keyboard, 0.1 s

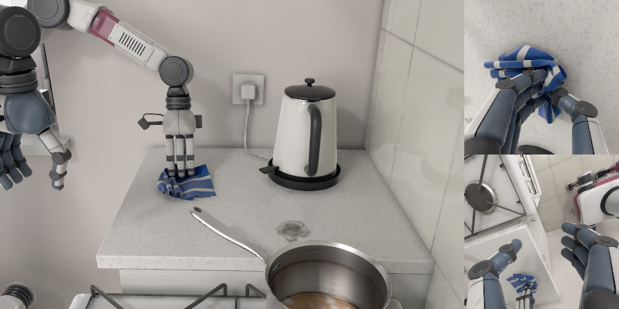R -320 333 641, 0 100 0, -96 0 29, 60, tips 0 -40 145, 23 38 147, 0 38 147, -23 38 147. L -121 476 954, 3 96 -26, -8 26 96, 3, tips 0 15 145, 23 -2 145, 0 -6 148, -23 2 146. Camera 1416, 0 41 91, 100 0 0

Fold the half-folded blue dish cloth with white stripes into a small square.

L> x3
